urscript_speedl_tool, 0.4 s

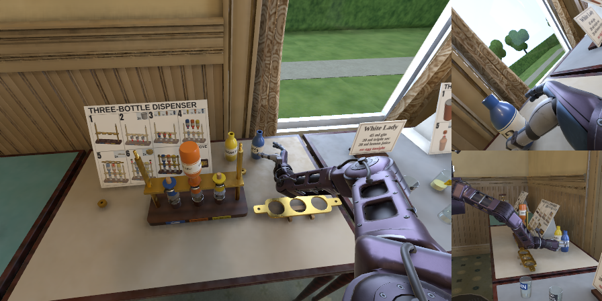R 168 542 582, -61 20 77, 78 0 62, 76, tips 13 -5 105, 20 84 105, 5 84 105, -8 34 55, -18 33 50. Base. Head -23 43. Camera 616, 0 68 73, 100 0 0

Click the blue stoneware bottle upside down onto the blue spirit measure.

speedl(in_tool([-0.002, 0.001, 0.002, 0.00, 0.00, 0.00]), a=5)
rq_move(14)
set_thumb([0.000, 0.000, 0.000])
set_index([0.000, 0.000, 0.000])
set_middle([0.000, 0.000, 0.000])
set_ring([0.000, 0.000, 0.000])
set_little([0.000, 0.000, 0.000])
set_base([0.000, 0.000, 0.000])
set_head([0.00, 0.00])
